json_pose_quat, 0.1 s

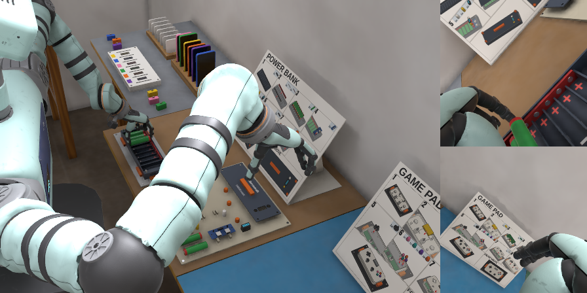R 478 -222 489, 0 0 -100, 100 0 0, 81, tips 13 -10 103, 18 89 104, 3 89 105. L 300 487 43, 0 0 -100, -98 -21 0, 41, tips 13 -2 105, 13 -74 105, 5 -38 53. Base. Camera 217 -818 1064, 20 75 -63, 97 -24 2
{"right": {"position": [0.478, -0.222, 0.489], "rotation": [0.000, 0.707, 0.707, 0.001], "gripper": 0.081, "thumb": [0.013, -0.010, 0.103], "index": [0.018, 0.089, 0.104], "middle": [0.003, 0.089, 0.105]}, "left": {"position": [0.300, 0.487, 0.043], "rotation": [0.001, -0.778, 0.629, 0.000], "gripper": 0.041, "thumb": [0.013, -0.002, 0.105], "index": [0.013, -0.074, 0.105], "middle": [0.005, -0.038, 0.053]}, "base": [0.000, 0.000, 0.000]}

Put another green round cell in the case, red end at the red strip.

{"left": {"position": [0.300, 0.486, 0.038], "rotation": [0.000, -0.777, 0.630, 0.000], "gripper": 0.026, "thumb": [0.014, -0.016, 0.105], "index": [0.014, -0.060, 0.105], "middle": [0.005, -0.037, 0.053]}}
